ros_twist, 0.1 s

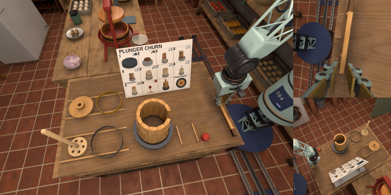R 545 -17 905, -25 0 -97, 97 0 -25, 24. Camera 1009 291 1593, -6 -50 -86, -99 16 -2

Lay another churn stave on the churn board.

twist: {linear: {x: 0.026, y: 0.000, z: 0.092}, angular: {x: 0.00, y: 0.00, z: 0.00}}
gripper: {position: 0.024}
